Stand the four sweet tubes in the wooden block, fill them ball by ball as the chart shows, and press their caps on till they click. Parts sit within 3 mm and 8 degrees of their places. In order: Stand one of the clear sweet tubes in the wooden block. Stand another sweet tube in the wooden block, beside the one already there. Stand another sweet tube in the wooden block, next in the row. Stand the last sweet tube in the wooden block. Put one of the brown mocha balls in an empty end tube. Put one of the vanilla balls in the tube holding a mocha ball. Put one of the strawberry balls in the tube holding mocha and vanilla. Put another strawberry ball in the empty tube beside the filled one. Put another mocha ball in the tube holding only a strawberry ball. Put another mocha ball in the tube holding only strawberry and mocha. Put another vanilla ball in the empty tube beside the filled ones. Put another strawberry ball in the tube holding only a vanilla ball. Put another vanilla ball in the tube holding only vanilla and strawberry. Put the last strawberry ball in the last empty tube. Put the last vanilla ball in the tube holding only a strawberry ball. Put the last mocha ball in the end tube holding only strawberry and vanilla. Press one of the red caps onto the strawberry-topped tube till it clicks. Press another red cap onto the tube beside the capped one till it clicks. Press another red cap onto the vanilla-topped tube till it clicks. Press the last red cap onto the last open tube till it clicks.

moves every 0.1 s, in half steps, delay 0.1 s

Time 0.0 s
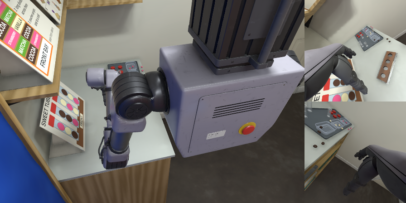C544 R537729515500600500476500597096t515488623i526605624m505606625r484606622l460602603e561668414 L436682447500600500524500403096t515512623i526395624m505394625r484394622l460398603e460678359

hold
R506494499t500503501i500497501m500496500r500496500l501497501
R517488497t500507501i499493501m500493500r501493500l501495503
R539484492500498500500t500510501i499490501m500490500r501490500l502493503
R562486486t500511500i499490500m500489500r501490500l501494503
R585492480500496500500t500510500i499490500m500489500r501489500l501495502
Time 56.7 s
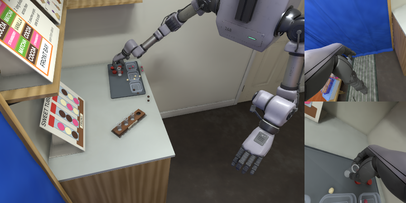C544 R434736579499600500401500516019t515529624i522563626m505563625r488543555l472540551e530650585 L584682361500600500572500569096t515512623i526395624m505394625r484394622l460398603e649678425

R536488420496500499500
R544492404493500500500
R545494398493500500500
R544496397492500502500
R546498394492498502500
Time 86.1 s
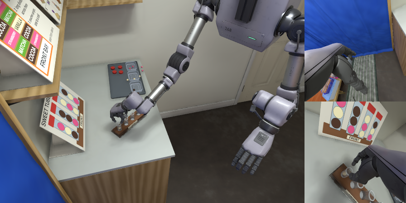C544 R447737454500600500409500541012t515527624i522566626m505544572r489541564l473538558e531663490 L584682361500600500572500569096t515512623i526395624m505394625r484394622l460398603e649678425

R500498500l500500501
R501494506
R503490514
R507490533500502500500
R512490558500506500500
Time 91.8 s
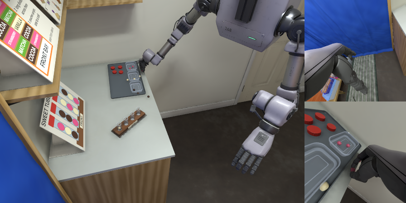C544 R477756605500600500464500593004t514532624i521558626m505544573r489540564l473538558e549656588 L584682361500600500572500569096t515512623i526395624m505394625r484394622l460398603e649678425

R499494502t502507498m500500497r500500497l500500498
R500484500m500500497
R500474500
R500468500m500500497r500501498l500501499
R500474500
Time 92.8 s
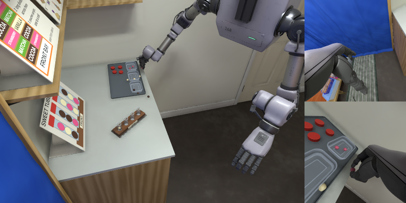C544 R477749605500600500464500593003t515533624i521558626m505544566r488541559l473539554e548649594 L584682361500600500572500569096t515512623i526395624m505394625r484394622l460398603e649678425

R495482478500498500500
R491478456500496500500
R487480432500492500500
R483482410500490500500
R482486397500488500500
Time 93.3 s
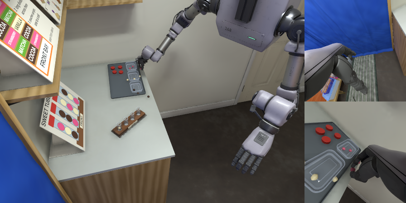C544 R474745594500600500460500592003t515533624i521558626m505544566r488541559l473539554e548648595 L584682361500600500572500569096t515512623i526395624m505394625r484394622l460398603e649678425

R481490391500486500500
R481490391500484500500
R479490393500484500500
R479490393500484500500
R481492391500482500500
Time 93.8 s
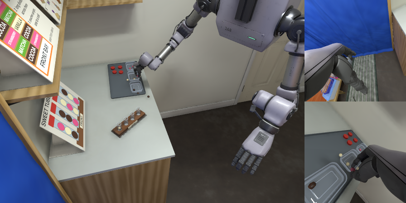C544 R469741566500600501448500585003t515533624i521558626m505544566r488541559l473539554e549661582 L584682361500600500572500569096t515512623i526395624m505394625r484394622l460398603e649678425

R481490391499482502500
R480490389497482501500
R479490390500482500500
R479490390500482500500
R481490394500482500500
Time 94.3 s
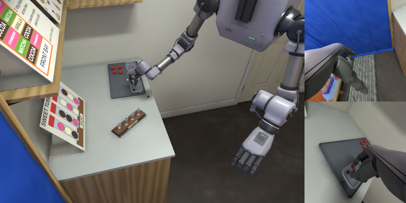C544 R463739537500600500435500576003t515533624i521558626m505544566r488541559l473539554e549673561 L584682360500600500572500569096t515512623i526395624m505394625r484394622l460398603e649678425

R481490391500480500500
R480490389500482500500
R481490391499482502500
R479490393499482502500
R481490391500482500500
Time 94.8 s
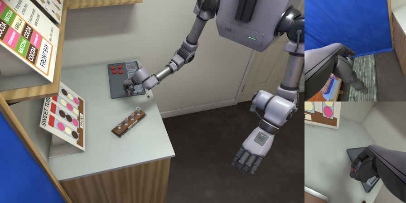C544 R458736508500600500423500564003t515533624i521558626m505544566r488541559l473539554e547679537 L584682361500600500572500569096t515512623i526395624m505394625r484394622l460398603e649678425

R481490391500482500500
R481490391499484502500
R479490390497484501500
R479490393498484499500t502506499i499492497l500500499
R478490392500484500500
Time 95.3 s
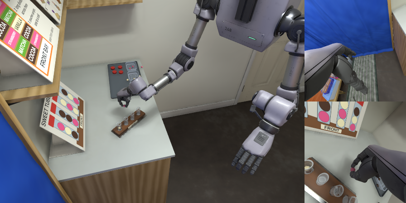C544 R452734480500600500414500551003t515533624i521558626m505544566r488541559l473539554e543676514 L584682361500600500572500569096t515512623i526395624m505394625r484394622l460398603e649678425

R481496391500486500500
R482502400499488502500
R487514422499490502500
R490522443
R495524468500496500500
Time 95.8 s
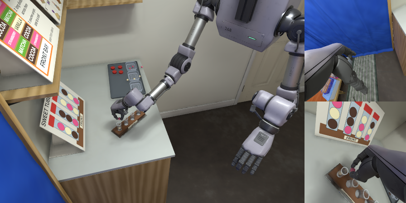C544 R447735455500600501409500541004t515532625i521557626m505544566r488541559l473539553e534666493 L584682361500600500572500569096t515512623i526395624m505394625r484394622l460398603e649678425

R497518486
R500512500i499494498r500501500
R500506500
hold
hold
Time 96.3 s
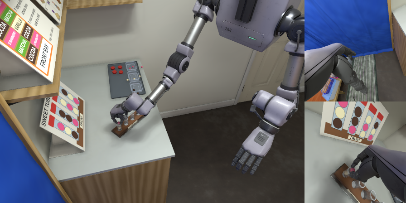C544 R447738452500600501408500540003t515532625i521557626m505544566r488542559l473539553e531662489 L584682361500600500572500569096t515512623i526395624m505394625r484394622l460398603e649678425

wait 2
Rt501503499i500497499
Rt500499500i500499500
Ri500501500
hold
Rt500499500i500501500
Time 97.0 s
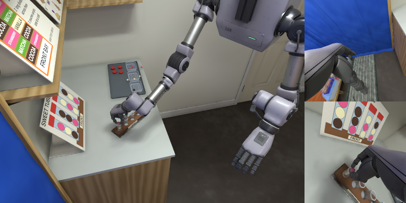C544 R447738452500600500408500540006t515530625i521559626m505544566r488542559l473539553e531662489 L584682361500600500572500569096t515512623i526395624m505394625r484394622l460398603e649678425

Ri500501500
Rt500495500i500505500
Rt500496500i500506500m500500504r500499503l500499503
Rt500498500m500500506r500499505l500499504
Rt500501500m500500506r500499505l500499505
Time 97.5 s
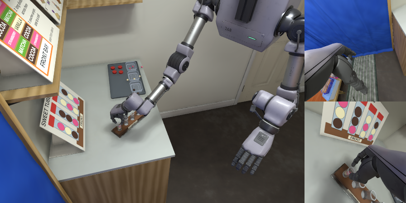C544 R447738452500600500408500540012t515526625i522564626m505544568r488541560l473538555e531662489 L584682361500600500572500569096t515512623i526395624m505394625r484394622l460398603e649678425

Rm500500504r500499504
Rl500500502
Rm500500502
R500498500r500500501
R501494506
R502490516
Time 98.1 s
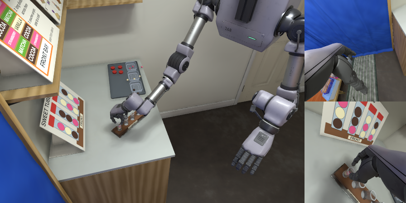C544 R447738452500600500408500540012t515528625i522565626m505544574r489540566l473538559e531662489 L584682361500600500572500569096t515512623i526395624m505394625r484394622l460398603e649678425

R505490537500502500500
R508490560500504500500
R515496582500506500500
R517500598500508500500
R518504608500510500500
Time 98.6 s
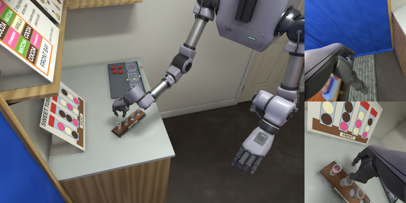C544 R449736466500600500410500543012t515528625i522565626m505544574r489540566l473538559e537670499 L584682361500600500572500569096t515512623i526395624m505394625r484394622l460398603e649678425

R517506609500510500500
R517508609500510500500
R517508609501510498500
R518508608501510498500
R517508609500510500500
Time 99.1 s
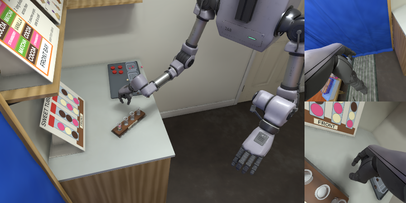C544 R454737495500600500414500551012t515528625i522565626m505544574r489540566l473538559e544678523 L584682361500600500572500569096t515512623i526395624m505394625r484394622l460398603e649678425

R518508610500510500500
R518508608500512500500
R518508608500512500500
R517508609501512498500
R517506612501512498500
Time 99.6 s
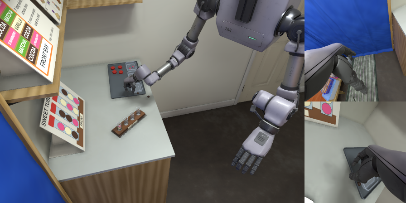C544 R459739523500600499420500559012t515528625i522565626m505544574r489540566l473538559e549677548 L584682361500600500572500569096t515512623i526395624m505394625r484394622l460398603e649678425

R517506609500512500500
R518508608500510500500
R517508609500510500500
R517508612500512500500
R517506612500512500500
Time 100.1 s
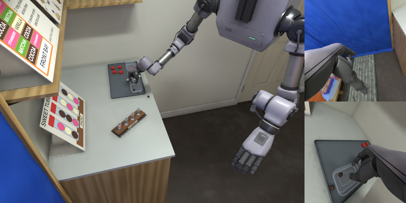C544 R464741552500600499426500567012t515528625i522565626m505544574r489540566l473538559e550668573 L584682361500600500572500569096t515512623i526395624m505394625r484394622l460398603e649678425

R518506608501512498500
R518506608501510498500
R518508608500510500500
R518508610500510500500
R518508608500510500500
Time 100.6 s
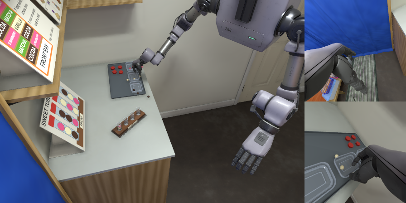C544 R469743581500600499433501574012t515528625i522565626m505544574r489540566l473538559e549652591 L584682361500600500572500569096t515512623i526395624m505394625r484394622l460398603e649678425

R518506608502510501500
R518508608502510501500
R517510602500508500500
R514514591500506500500
R511514570500504500500
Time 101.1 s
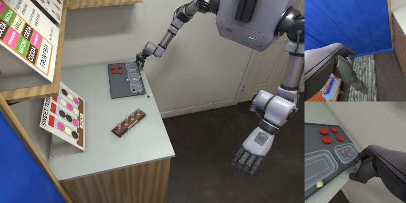C544 R473746609500600499439500580012t515528625i522565626m505544574r489540566l473538559e548642599 L584682361500600500572500569096t515512623i526395624m505394625r484394622l460398603e649678425

R510516547500504500500
R505514529
R501510513
R499506504
R502504501
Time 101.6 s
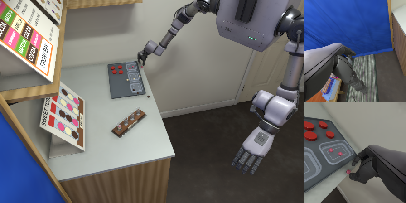C544 R475749618500600499441500581012t515528625i522565626m505544574r489540566l473538559e549643599 L584682361500600500572500569096t515512623i526395624m505394625r484394622l460398603e649678425

hold
hold
hold
R498508499
R498516499
R498526499
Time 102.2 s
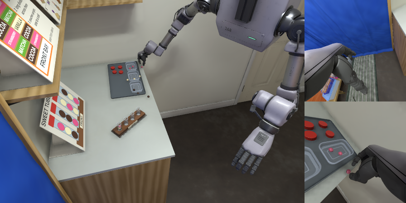C544 R475750618500600500441500581012t515528625i522565626m505544574r489540566l473538559e549645598 L584682361500600500572500569096t515512623i526395624m505394625r484394622l460398603e649678425

R500528500
R501526498
R501518498
hold
hold
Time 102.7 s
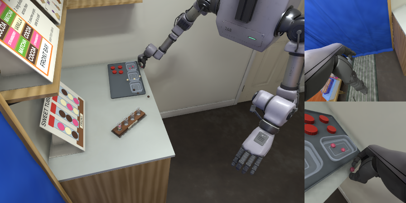C544 R475756618500600499441500581012t515528625i522565626m505544574r489540566l473538559e549652592 L584682361500600500572500569096t515512623i526395624m505394625r484394622l460398603e649678425

hold
Rt500503500i499497500
Rt500507500i499494500
Ri499493500
Rt500506499i499493499
Rt501503499i500496499
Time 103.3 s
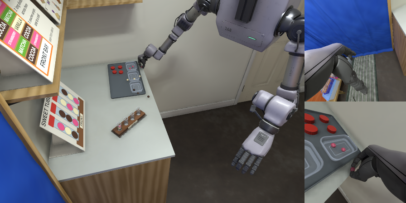C544 R475756618500600500441500581004t515533625i522560626m505544574r489540566l473538559e549652592 L584682361500600500572500569096t515512623i526395624m505394625r484394622l460398603e649678425

R500502500t501507498i499493497m500500498r500500499l500500499
Rm500500497r500500497l500500497
Rt501508498i499493498m500500497
Rm500500497r500500497
R499494502t502507498m500500497r500500497l500501498
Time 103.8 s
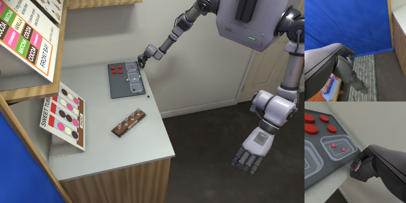C544 R475756618500600499441500581003t514533625i521559626m505544571r489540563l473538556e549652591 L584682361500600500572500569096t515512623i526395624m505394625r484394622l460398603e649678425

R499484502
R499472502m500500497r500501498l500501498
R500468500
R501476498
R501484498
